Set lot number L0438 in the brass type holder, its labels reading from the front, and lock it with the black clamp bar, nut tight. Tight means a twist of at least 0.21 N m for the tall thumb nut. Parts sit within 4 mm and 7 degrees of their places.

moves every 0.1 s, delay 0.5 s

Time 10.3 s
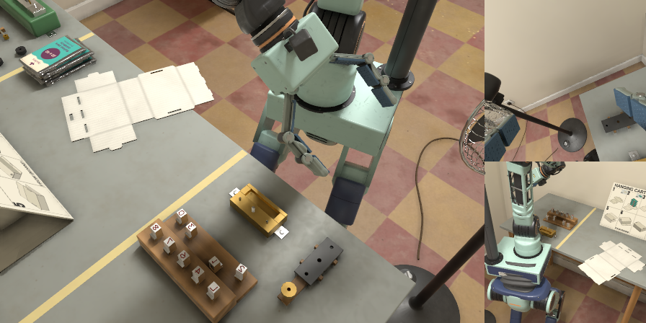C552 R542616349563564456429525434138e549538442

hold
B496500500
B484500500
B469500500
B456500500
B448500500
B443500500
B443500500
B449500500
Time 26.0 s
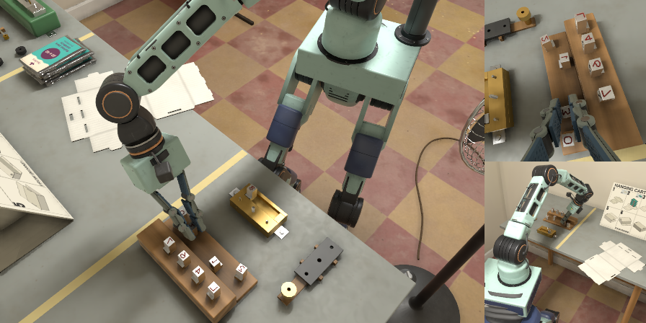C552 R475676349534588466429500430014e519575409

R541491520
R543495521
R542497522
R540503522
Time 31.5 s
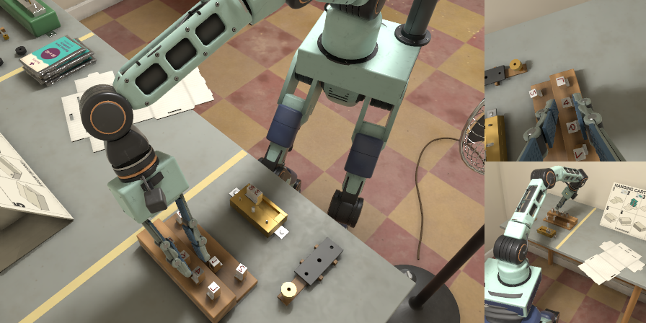C552 R478662326534587464427500431027e521581403

hold
R500500500
hold
hold
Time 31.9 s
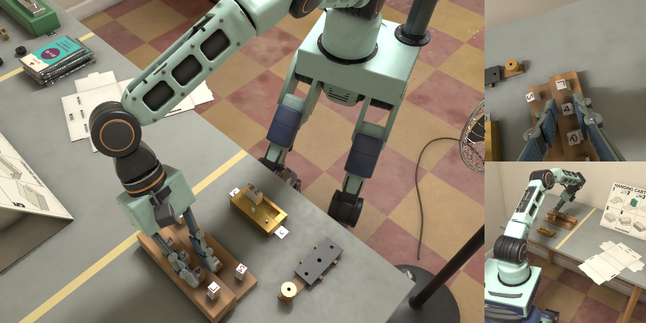C552 R480668324534587464428500431027e522584400

R500500500
R500500500500500500473
hold
hold
hold
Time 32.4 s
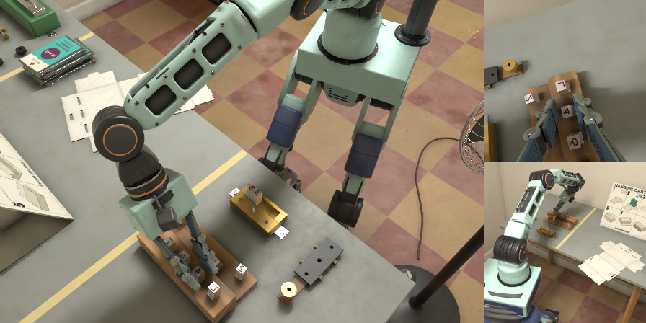C552 R481669323534587464428500431027e522584400

hold
hold
R500497500
R501491501
R506487508
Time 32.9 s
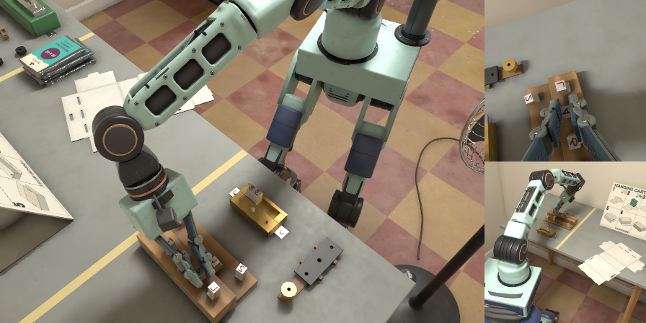C552 R481669323534587464428500431014e522584400

R516486520
R524489530
R529494537500499500500
R530499539
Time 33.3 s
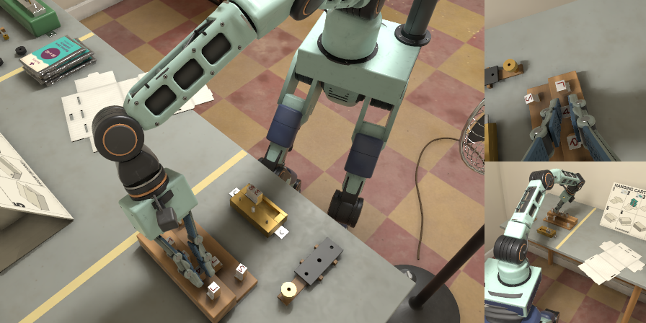C552 R481669323534587464428500431014e522584400

R531500539
R530502538
R529504539
R528507537
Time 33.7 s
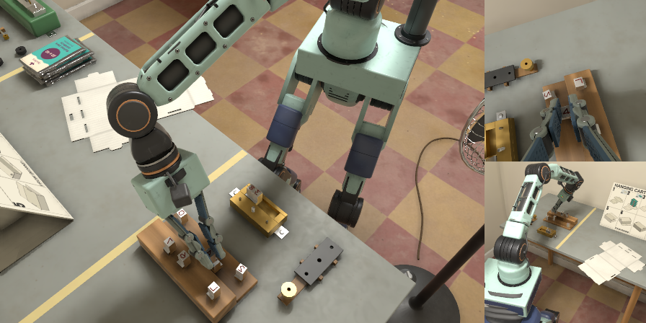C552 R487664331534587463428499431014e528572405

R524512534501499500500
R517515526
R507514514501499499500
R502511505
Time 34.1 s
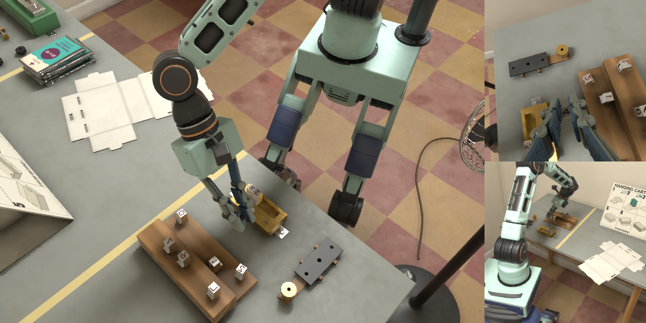C552 R501664348534586463428499431014e537557416

R500505501
hold
hold
hold
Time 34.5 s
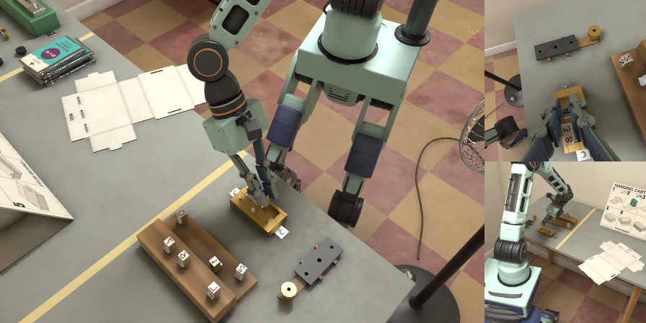C552 R511669363534586463428499430014e541551424

R499501500
R499502500
R498503501
R498504501
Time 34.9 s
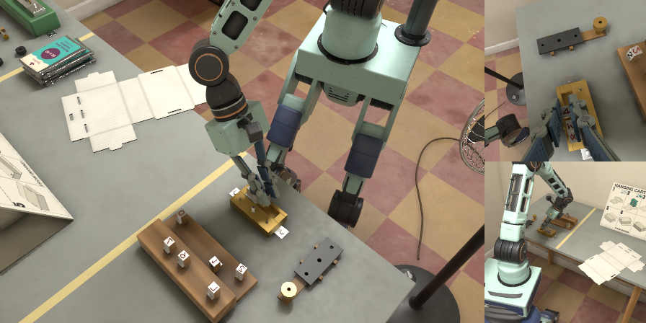C552 R512672364535586464429500430014e540552423

R499505501e501503495
R500505500
R500505500
R499504501
R499504501
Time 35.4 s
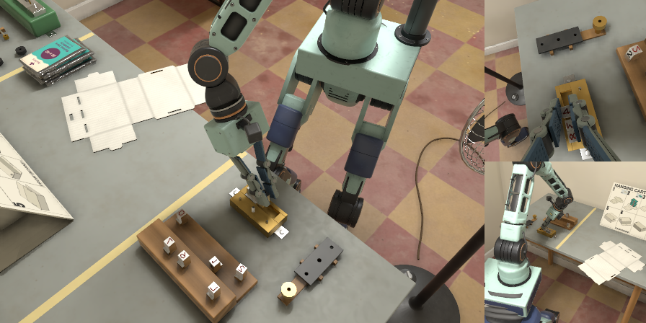C552 R511672364535586464429500430014e540552422

R500504500
R500503500
hold
hold
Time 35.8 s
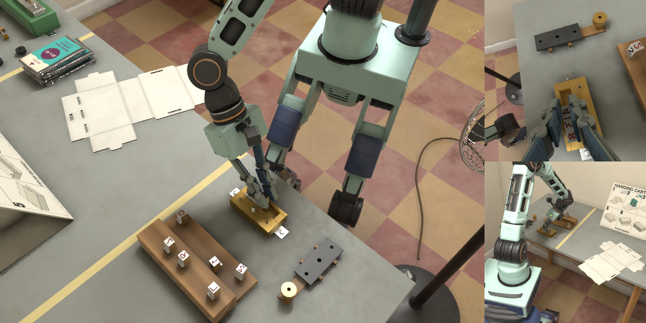C552 R511675364535586464429500430014e540553421

hold
R500500500500500500515
R500500500500500500507
hold
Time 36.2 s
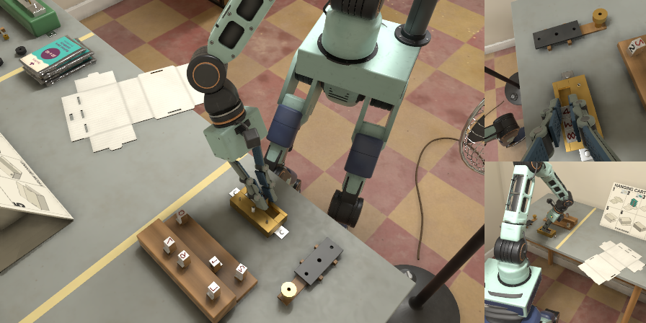C552 R511676364535586464429500430014e539554420

hold
R500497500
R500490500
R492485499
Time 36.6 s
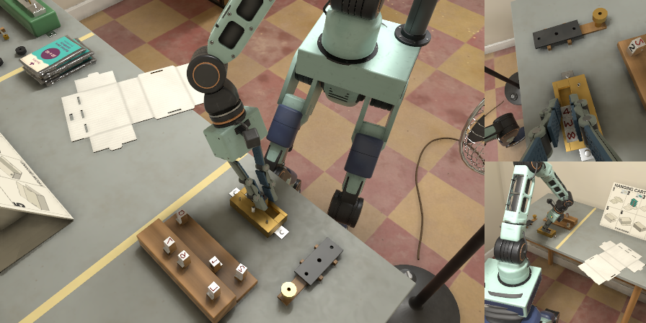C552 R511676364535586464429500430021e539554420

R478484498500501500500
R463487497
R454491495501501500500
R449495495501502501500
R447497495500503501500
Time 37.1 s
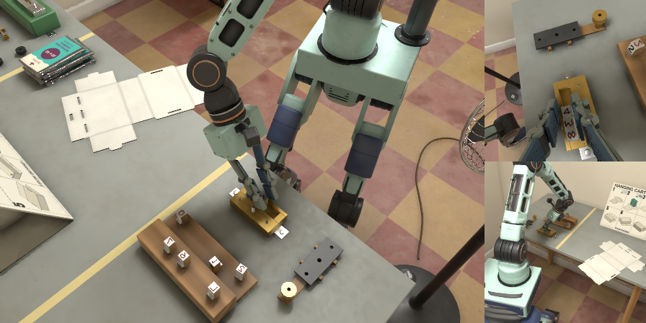C552 R511674365535586464429500430021e539553421

R449498495
R453500494500502501500
R462503494
R477505495
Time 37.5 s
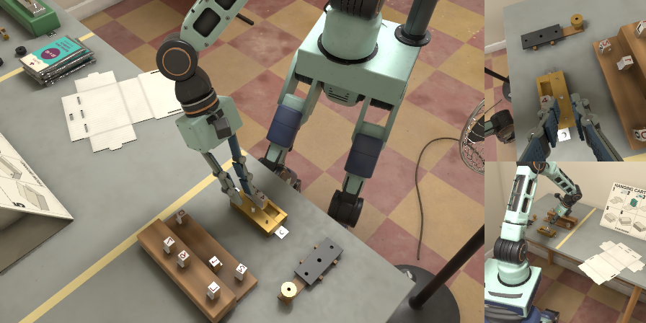C552 R496668363535587464428500431021e534556419

R490505496
R497503498
hold
hold
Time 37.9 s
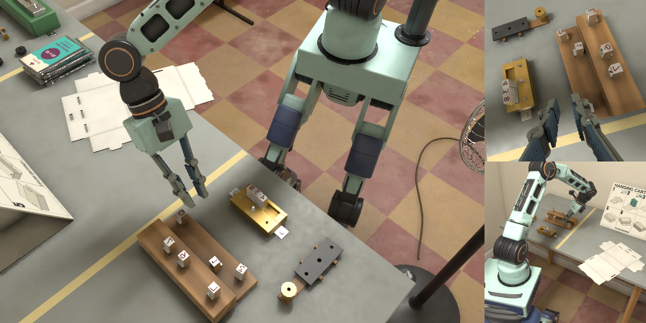C552 R474667361533588464426500433021e522566415

R502503498500501500506
R503508496
R505512495
R505513495
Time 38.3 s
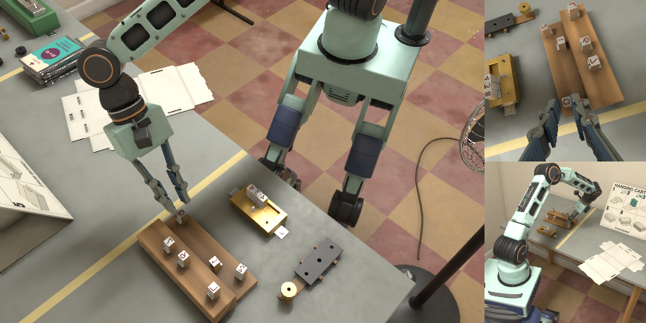C552 R467669360532588464426500433021e518571414

R505512495
R503509497
hold
R500500500
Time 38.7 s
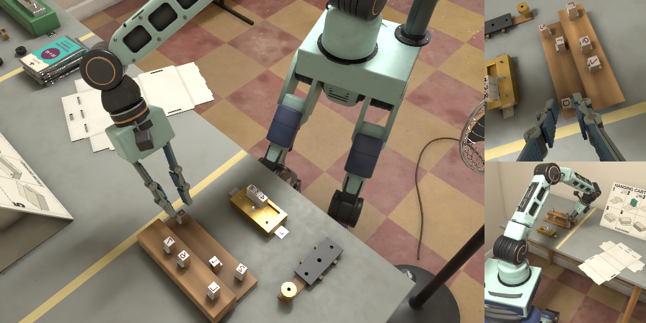C552 R468670359532588464425500434027e518571414

hold
hold
R500500500500500500473
hold
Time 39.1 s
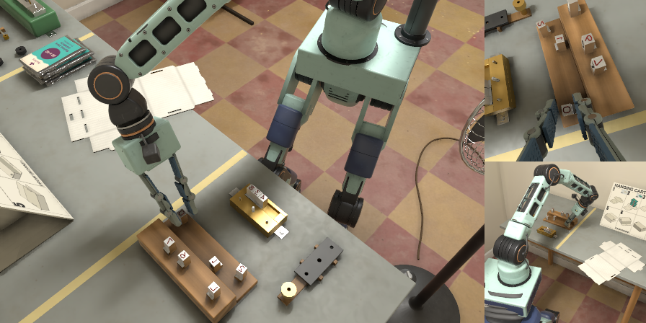C552 R470676357532588464425500434027e518573412

hold
hold
hold
hold
R500497500
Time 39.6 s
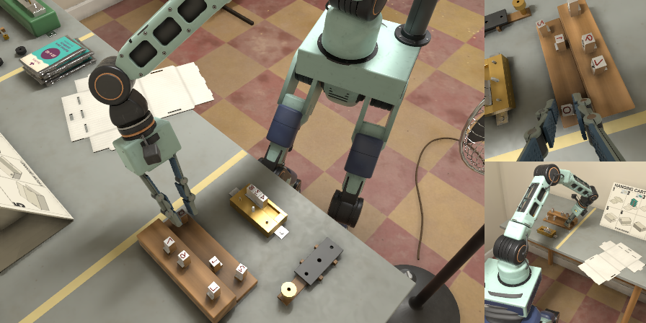C552 R470676357532588464425500434022e518573412

R500492500
R505484500
R516477501500499500500
R529478502
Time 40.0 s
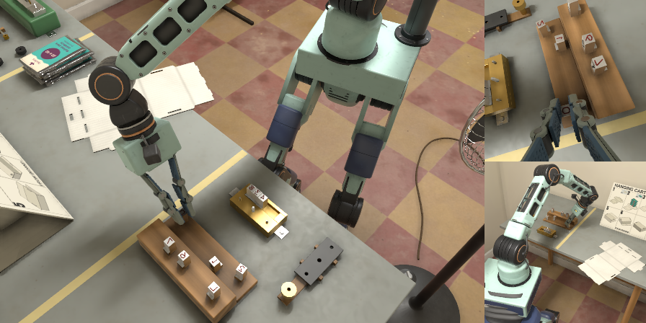C552 R470676357532588464425500434014e518573412

R539484503500498500500
R544491504
R547495505501498500500e529478508
R547498505501498500500e528481508
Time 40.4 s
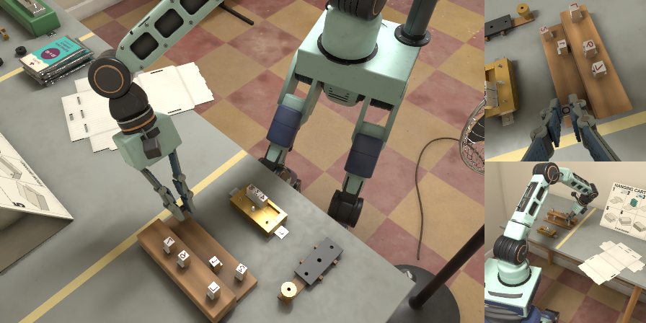C552 R471671357532588464425500434014e519571413

R547500504500498499500
R544504505500498499500
R538510505
R527514504501498499500
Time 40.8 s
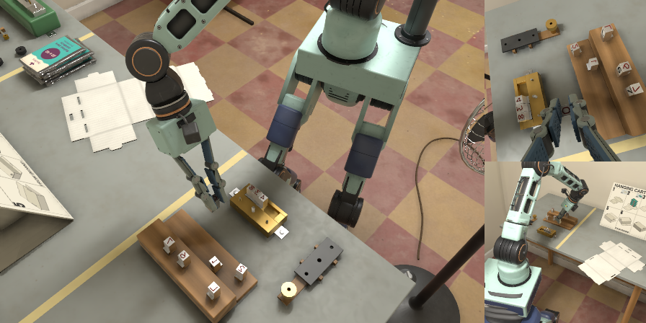C552 R489665358532588464426499433014e531560417

R511514503
R502510502
R500505501500500500500
hold
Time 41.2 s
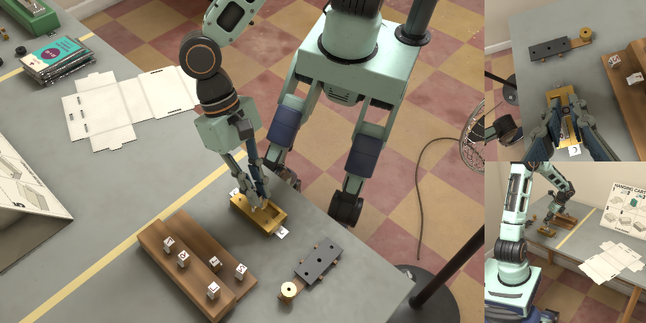C552 R507665360533587464428499431014e542552422

hold
hold
hold
R499501501
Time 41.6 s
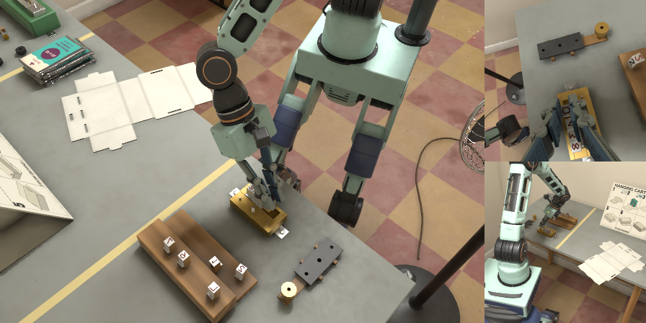C552 R514671361534587466429500430014e543552422

R499503501
R499504501
R499504501
R499504501
R500505501
R500505501
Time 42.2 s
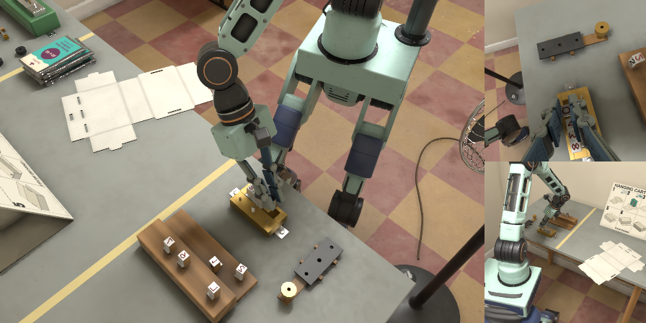C552 R514671361534587465429500430014e543552421

R499504500
R499504500
R500503500
hold
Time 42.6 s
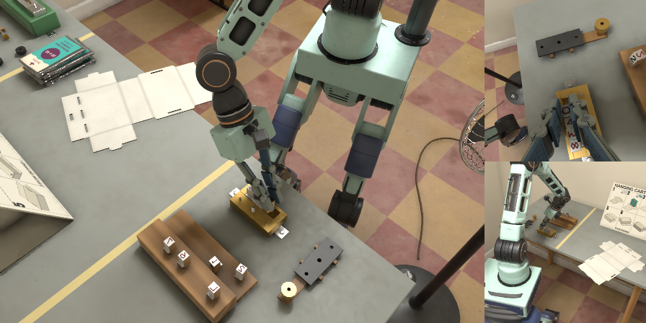C552 R514673362534587465429500430014e542552421

hold
R500500500500500500514
R499500500500500500507
hold
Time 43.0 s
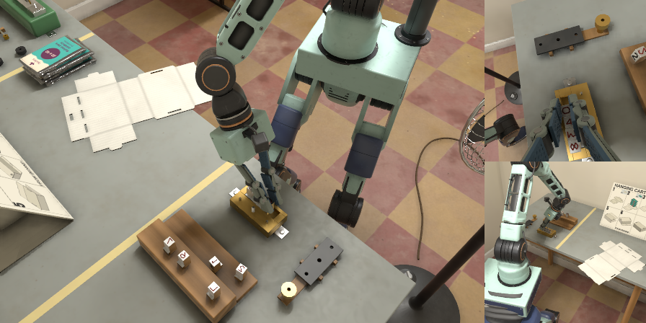C552 R513675362534587466429500429014e541553420

R500500500
R500499500
R500493500
R499487499
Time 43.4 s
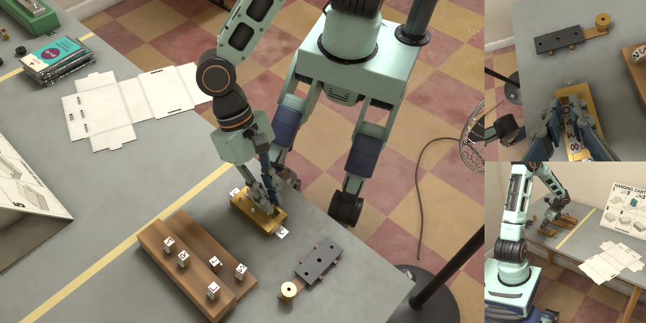C552 R514676362534587465429500430016e541553420

R494479491
R488474481
R480478471
R474486463499499499500
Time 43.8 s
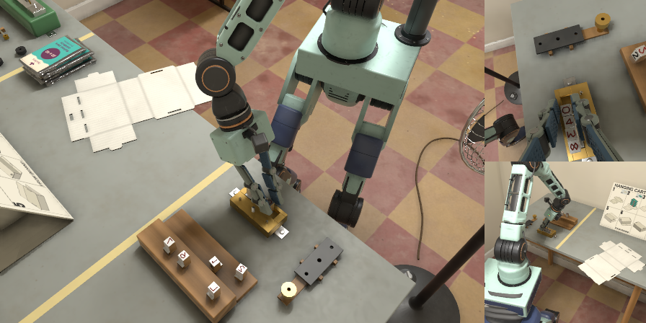C552 R513675362534587465429500430021e541553420

R471492459
R471494458
R471495457
R472497458498500500500
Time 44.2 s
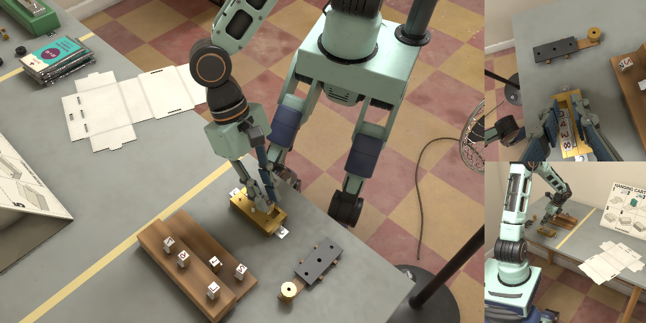C552 R510667358534588465429500430021e543552421

R473499460
R477501463
R485503473
R493505483
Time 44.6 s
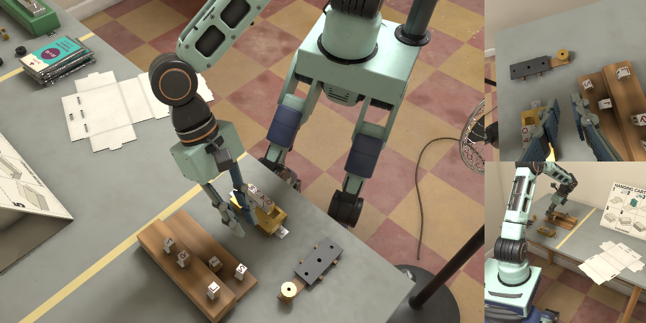C552 R498661341535587466430500429021e535562411

R497503492
R499501497499500499500
R500499500
hold
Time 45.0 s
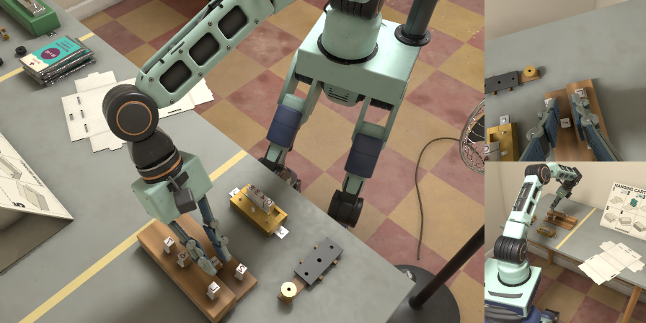C552 R486660323535587466430500428021e526578402

R501501500500500501506
R502504498
R504508497500500500500
R505513495
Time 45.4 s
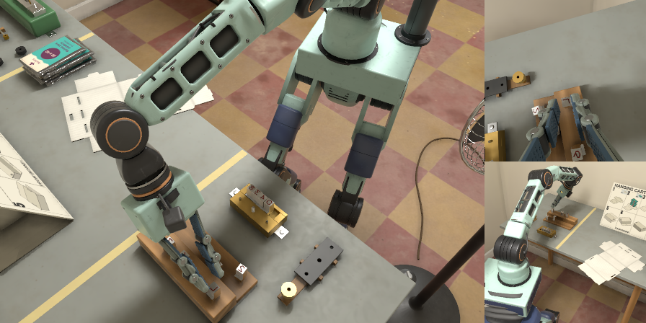C552 R484662319535587465430500428021e523583400

R506515494
R506513495
R504509497
R501504499
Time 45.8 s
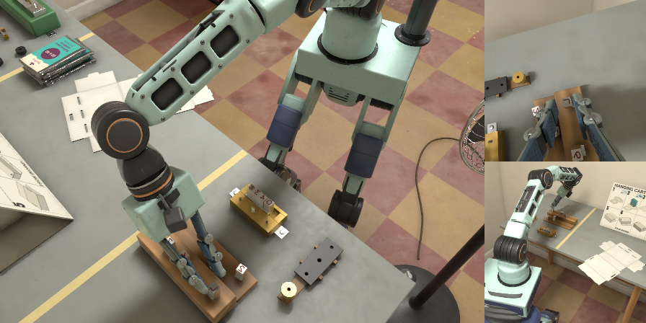C552 R485662319535587465430499428027e523583400

hold
R500500500
hold
R500500500500500500473
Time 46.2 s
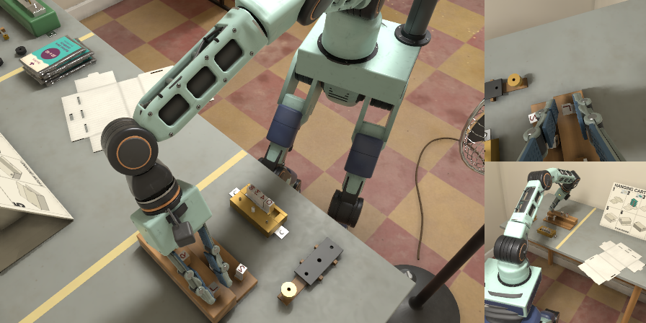C552 R487667316536587465430500428027e524585398

hold
hold
hold
hold
hold
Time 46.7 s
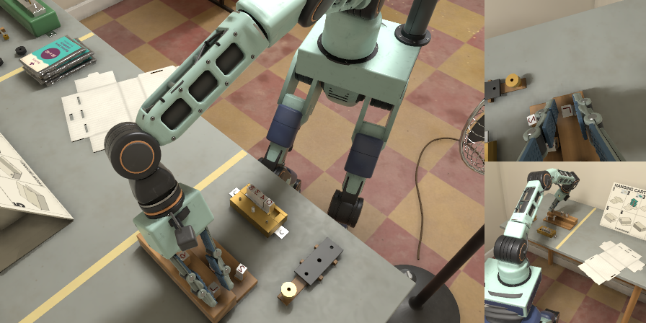C552 R487669316535587465430500428027e524585398

R500499500e503500498
R501494500e504498499
R503489503
R510486514
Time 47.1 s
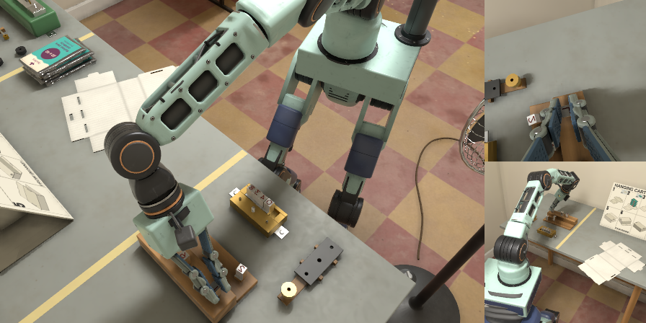C552 R487669316535587465430500428014e524585398

R519488526
R526492536500501500500
R529497540
R529500540
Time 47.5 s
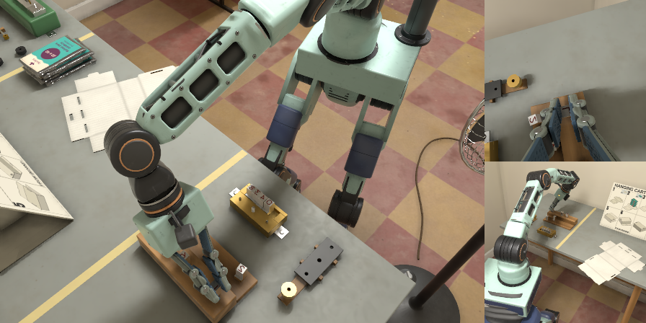C552 R488668316535587465430500428014e525585397

R529501540
R528503540
R528505540
R525510537501500499500
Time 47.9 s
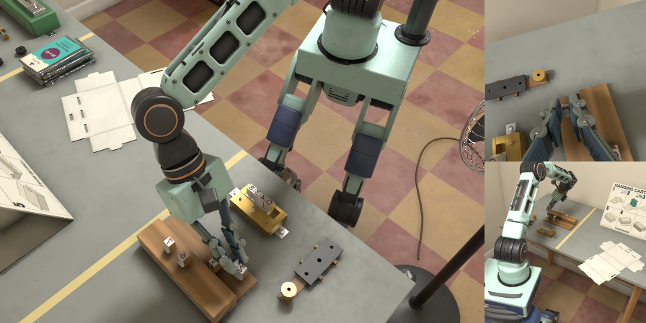C552 R497663329535586463429498429014e532571404

R520514532e509490512
R511515520
R504513509
R500508503
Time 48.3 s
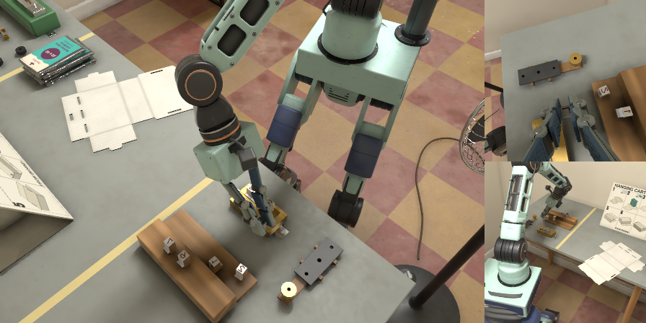C552 R510665346535586463429498430014e540557415

hold
hold
hold
R499500500
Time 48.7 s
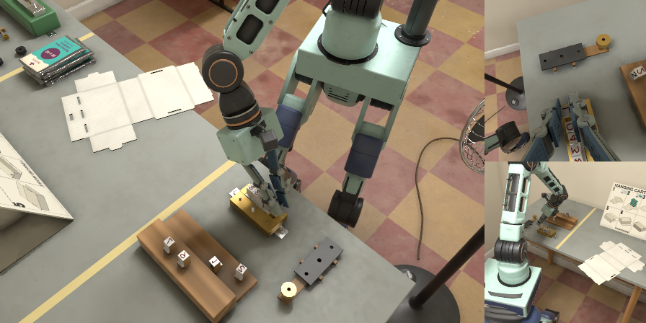C552 R517670358536586463429499430014e544552421

R498501501
R498503502
R498504502
R499504502
R499505501
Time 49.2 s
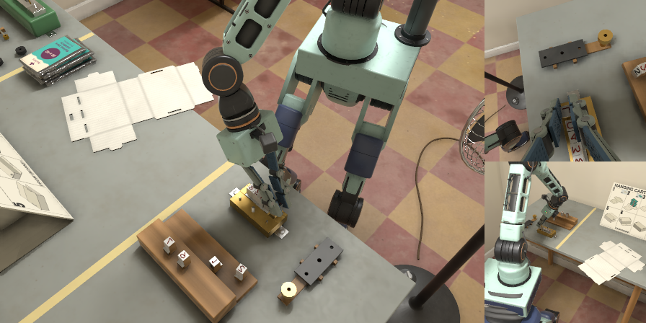C552 R517672358536586464429500429014e543552420

R500505500
R500505500
R500504500
R500504500
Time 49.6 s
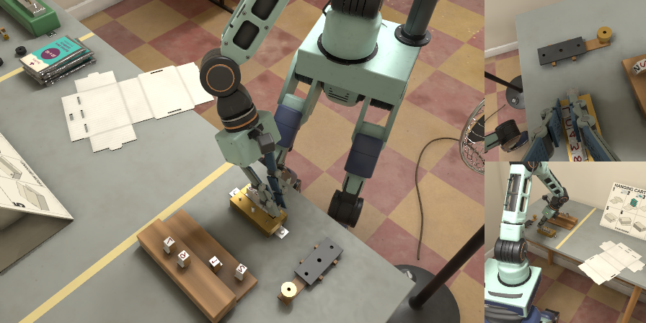C552 R516673359536586464429500429014e543553420

R500503500
hold
hold
R500500500500500500514
